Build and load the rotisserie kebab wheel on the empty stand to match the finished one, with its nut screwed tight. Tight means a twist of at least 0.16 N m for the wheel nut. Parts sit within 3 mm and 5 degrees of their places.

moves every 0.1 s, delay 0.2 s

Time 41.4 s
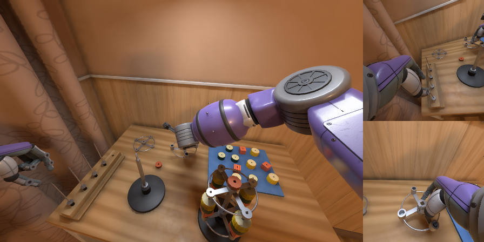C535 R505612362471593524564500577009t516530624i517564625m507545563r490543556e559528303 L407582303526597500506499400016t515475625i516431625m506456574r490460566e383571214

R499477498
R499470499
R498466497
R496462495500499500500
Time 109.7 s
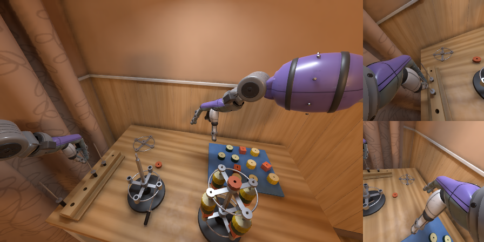C535 R521579348478597486448500585096t515488623i524604625m506606625r490540566e597515283 L412598329515599501505500400000t515460624i516446625m506455563r490457555e375528240

L500484499
L501480499
L503476499500501500500
L510475496500504500500
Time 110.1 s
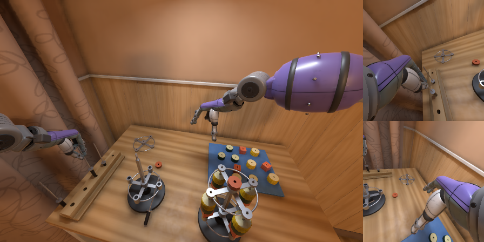C535 R521579348478597486448500585096t515488623i524604625m506606625r490540566e597515283 L413591329515599501505500400000t515460624i516446625m506455563r490457555e375529237

L517477491500507500500
L523482488500509500500
L527486486500511500500
L529488486500512500500
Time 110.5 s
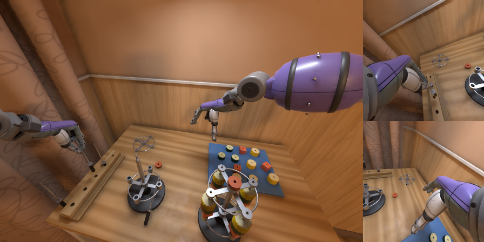C535 R521579348478597486448500585096t515488623i524604625m506606625r490540566e597515283 L419581326515599500496500400000t515460624i516446625m506455563r490457555e375531235

L529490486499511499500e501493503
Re499497499 L530492486499512499500e502490504
L531493486500513500500e502486506
L530494488500513500500
